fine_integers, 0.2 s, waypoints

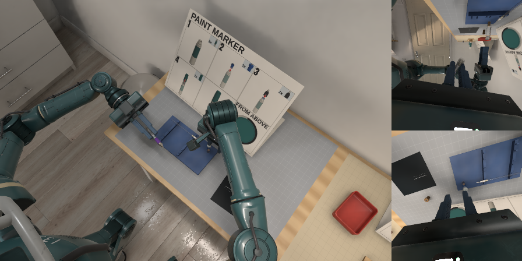R 552 -18 105, 0 0 -100, 1 100 0, 28. L 448 145 141, -8 -97 -23, 97 -13 21, 10. Base. Camera 286 -167 898, 31 26 -91, 64 -76 0
55243,-1811,10468,-139,-31373,-39,2812,44761,14483,14079,15448,11389,-10011,982,0,0,0

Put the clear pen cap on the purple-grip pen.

55168,-105,9768,-117,-31430,-90,2812,44795,17109,13349,13378,12458,-11331,41,-14,-2,-1
